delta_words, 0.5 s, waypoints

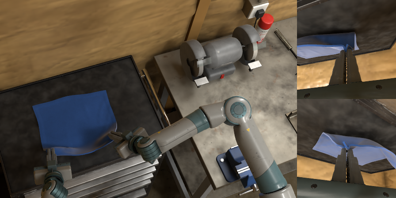R 53 1689 724, -48 73 49, -71 0 -71, 3. L -179 1696 642, -16 60 79, -98 0 -20, 3. Camera 2753, 10 88 47, 99 -12 0

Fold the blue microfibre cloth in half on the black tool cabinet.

R left 24 up 25 away 82 tipnear 2 ccw 7 tipright 2 open 1 L left 32 up 34 away 85 tipnear 4 cw 8 tipright 1 close 3
